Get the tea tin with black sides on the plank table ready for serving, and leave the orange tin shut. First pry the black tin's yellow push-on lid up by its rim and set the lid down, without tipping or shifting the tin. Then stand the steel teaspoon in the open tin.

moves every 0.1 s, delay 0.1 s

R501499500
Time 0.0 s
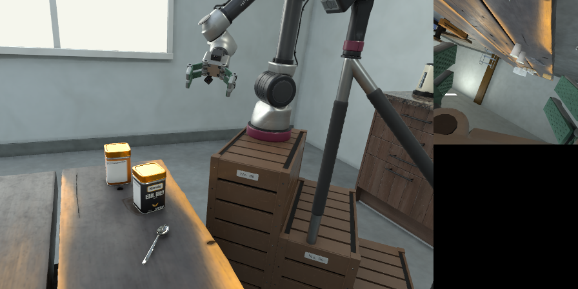C521 R496540480483542411598511486112

R501501500501500501500
R501507500504499502500
R502518501509496505500
R502531502514493509500
R501543505520490513500
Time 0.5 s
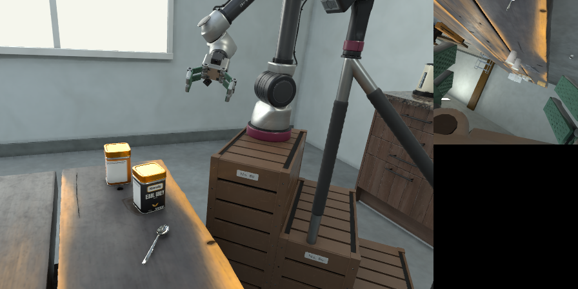C521 R496548480484551416598519493112

R499551508525487517500
R497555512529483522500
R493555514531478527500
R488552514533473531500
R482545510533469534500
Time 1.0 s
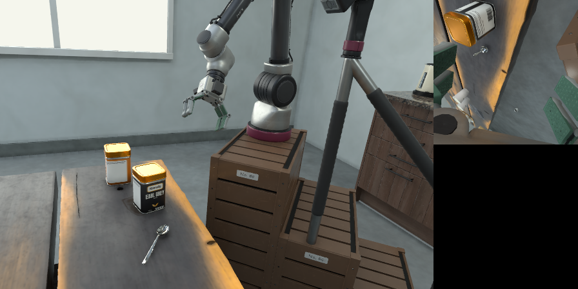C521 R494573485482579441582544535112

R477535503532465537500
R475526493529463539500
R475517481525462539500
R479509471522462538500
R485501463518464536500
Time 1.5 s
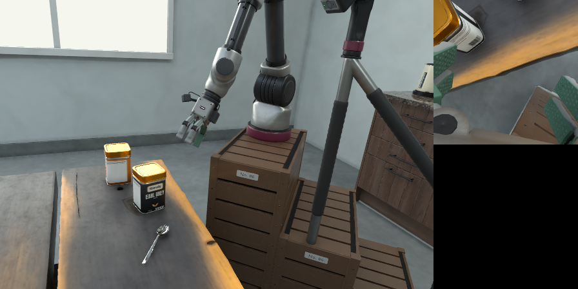C521 R482589482456584468507539592112

R493495459514467533500
R500492458510471529500
R505492462507476524500
R507493469504482518500
R506494480502488511500
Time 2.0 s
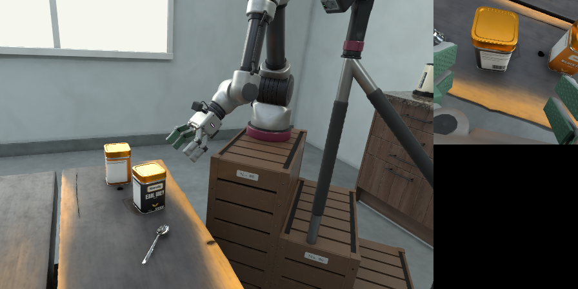C521 R479587463438566458447505585112

R504495490500494505500
hold
hold
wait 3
R502498501
hold
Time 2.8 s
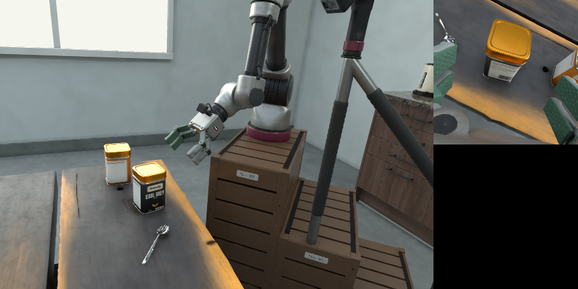C521 R480586459437562453441500580112

hold
R501498500
hold
R500499500
R498503498499500501500
R495509496499500502500
R490517491498500503500
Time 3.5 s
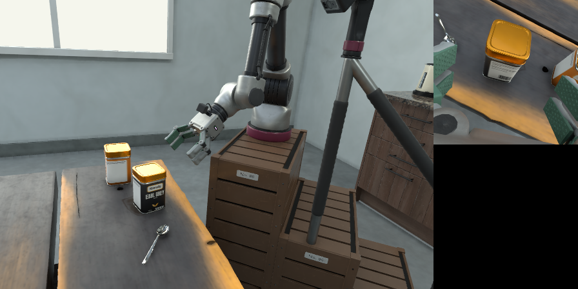C521 R479587458437562453441500581112

R486524488497500504500
R484529486497500504500
R484528486497500504482
R486523488
R490518491
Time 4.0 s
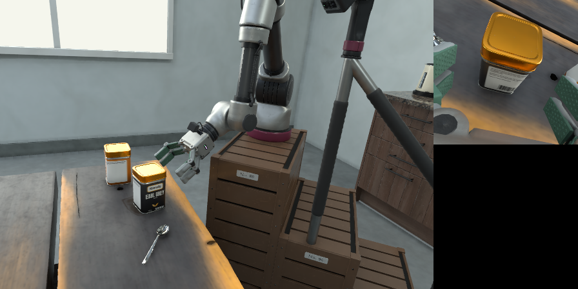C521 R471601452433555451441500581112

R493512494
R495509495
R497505497
R498502498
hold
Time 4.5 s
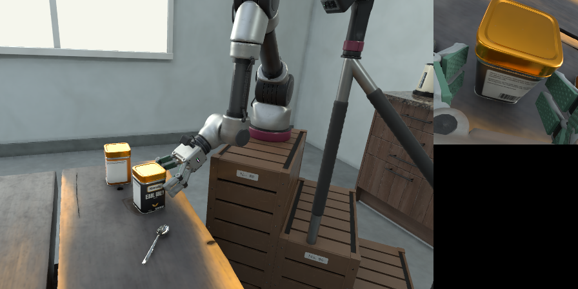C521 R467607449433555450441500581094

hold
R502498501500500500460
R502498501500500500460
R501498501500500500460
hold
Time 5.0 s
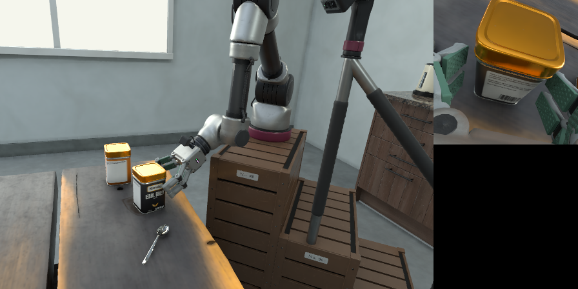C521 R467607449433555451441500581094

R501499501500500500460
R501499500500500500460
R501499501500500500490
R501499501501500499490
R501499501504500496490
R502499501506501493500
